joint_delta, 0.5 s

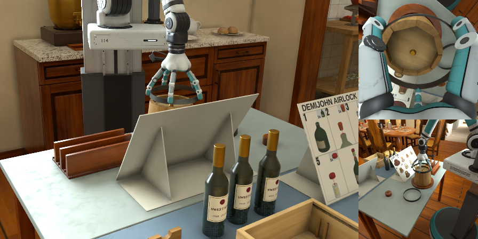R joints -27 25 129 1 26 -59, 415 184 194, -1 1 -100, 8 100 1, 158, tips 0 -98 142, 94 -31 140, 58 80 141, -58 79 142, -93 -31 141. Torso joints 780. Base. Camera 1796 -152 624, -91 23 -35, 23 97 4

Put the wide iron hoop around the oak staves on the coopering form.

R525512500490487490500t500511505i488503505m489486507r508488506l515506506
